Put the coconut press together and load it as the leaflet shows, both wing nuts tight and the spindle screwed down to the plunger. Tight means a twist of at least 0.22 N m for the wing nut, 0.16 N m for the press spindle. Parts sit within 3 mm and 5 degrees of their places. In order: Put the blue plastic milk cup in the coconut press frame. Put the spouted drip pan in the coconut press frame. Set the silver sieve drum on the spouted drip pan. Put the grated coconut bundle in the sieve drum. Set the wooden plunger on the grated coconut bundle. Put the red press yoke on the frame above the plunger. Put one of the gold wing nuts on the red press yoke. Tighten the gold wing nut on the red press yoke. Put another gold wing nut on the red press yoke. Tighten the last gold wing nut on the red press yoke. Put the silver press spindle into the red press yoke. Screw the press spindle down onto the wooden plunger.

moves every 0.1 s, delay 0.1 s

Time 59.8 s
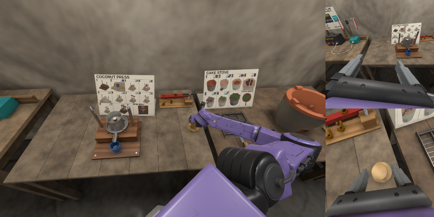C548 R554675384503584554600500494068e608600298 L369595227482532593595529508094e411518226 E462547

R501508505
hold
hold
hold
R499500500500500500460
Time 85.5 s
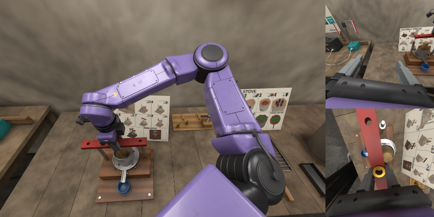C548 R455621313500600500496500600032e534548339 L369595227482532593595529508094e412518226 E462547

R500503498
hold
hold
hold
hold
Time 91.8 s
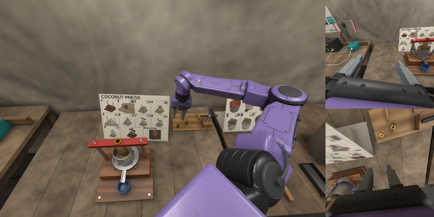C548 R522640364495600492600504492039e595573325 L369595227482532593595529508094e411518226 E462547

R511545530498526499500
R511544530498526499500
R510544530498526499500
R509543528499524499500e479503516
R509541526499522499500e479506515
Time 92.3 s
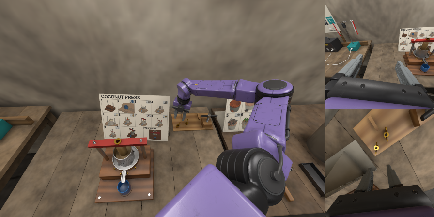C548 R526658376494599490591502459039e589572331 L369595227482532593595529508094e411518226 E462547

R507537521499518499500e481508513
R505532516499514500500
R502527509500509500500
R500521504
R499515500
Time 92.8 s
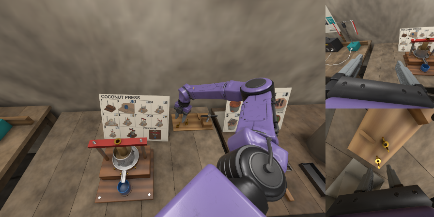C548 R529673384493599490579500438039e581574336 L369595227482532593595529508094e411518226 E462547

R499510499
hold
hold
hold
hold
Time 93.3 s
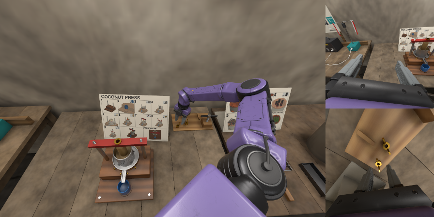C548 R529677384492599491578500437039e579576337 L369595227482532593595529508094e411518226 E462547

hold
hold
R500500501
R500501501
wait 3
R498508500
R496517500
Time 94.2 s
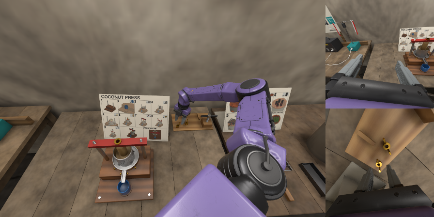C548 R529677384492599491578500437039e579576337 L369595227482532593595529508094e411518226 E462547

R495525499
R495528498
R496527498
R498524498
R499517498
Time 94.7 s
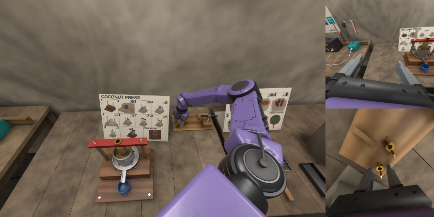C548 R527687384493599490578500437039e574579339 L369595227482532593595529508094e411518226 E462547

hold
hold
R500501500
hold
R500500500500500500461
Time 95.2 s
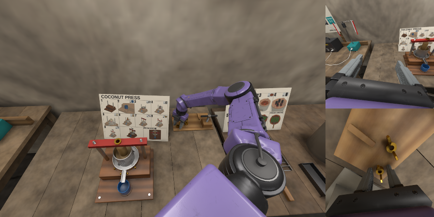C548 R527690383492599491578500437039e572581340 L369595227482532593595529508094e411518226 E462547

hold
hold
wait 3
R500496500
R500492500
R500484500
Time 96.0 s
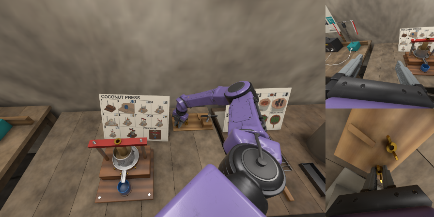C548 R527690383492599491578500437020e572581340 L369595227482532593595529508094e411518226 E462547

R500478500
R500477500
R500481499
R500488499
hold
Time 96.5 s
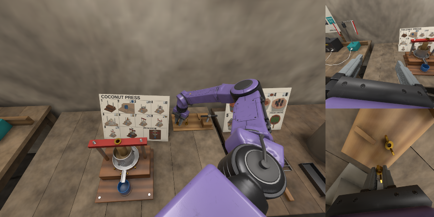C548 R527682383492599491578500437020e576577339 L369595227482532593595529508094e411518226 E462547

hold
hold
hold
R503496494500499500500
R507491487500497500500
R512483473500494500500
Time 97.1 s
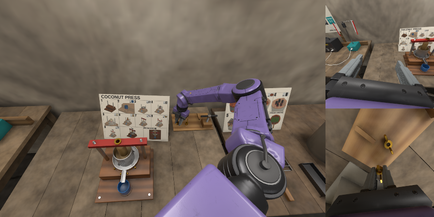C548 R527681383492599491578500437020e577577338 L369595227482532593595529508094e411518226 E462547

R515475462500492500500
R508466455500489500500
R496459455500487500500
R481453459500485500500
R470449463500484499500
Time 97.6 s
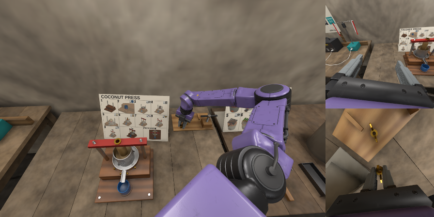C548 R530669368493599491585501448020e591575329 L369595227482532593595529508094e411518226 E462547

R463447466500484499500
R460446467500484499500
R460446467500484500500
R460445467500483500500
R460446467500483500500
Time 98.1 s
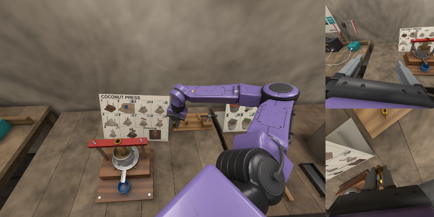C548 R516649355496599490594501467020e593573328 L369595227482532593595529508094e411518226 E462547

R458447467500483499500
R456451467500483499500
R454455468500483500500
R450462468500483500500e456472519
R446468469499483500500e448474519
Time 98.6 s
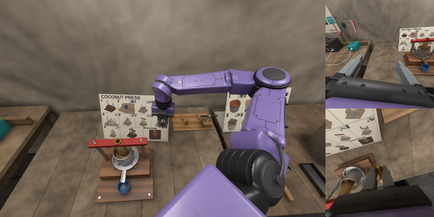C548 R499629342499600491599500490020e583563334 L369595227482532593595529509094e411518226 E462547

R441476469499482500500
R436482470499481500500
R433487471499481501500
R431490471499481501500
R431491471499481501500
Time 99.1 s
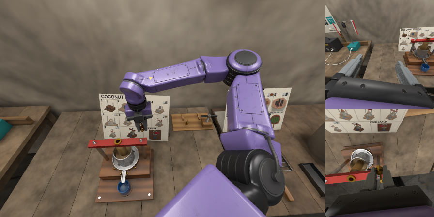C548 R475621331503599490599499514020e559553341 L369595227482532593595529509094e411518226 E462547

R431491471499481501500
R430491471499481501500
R430492471499481501500
R431493471499481501500
R435495473499482501500
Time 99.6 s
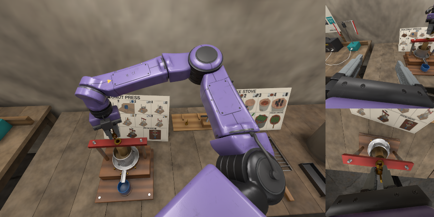C548 R448617320506599490592499539020e530549339 L369595227482532593595529509094e411518226 E462547

R448501478499486501500
R463509484499490501500
R479514492
R490515497
R497511500
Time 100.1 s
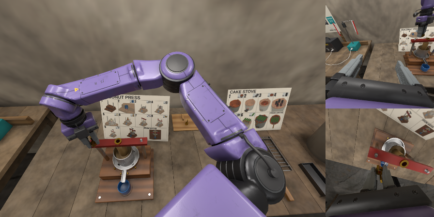C548 R432619313507599490584499554020e510551332 L369595227482532593595529509094e411518226 E462547

hold
hold
hold
hold
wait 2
R498500503
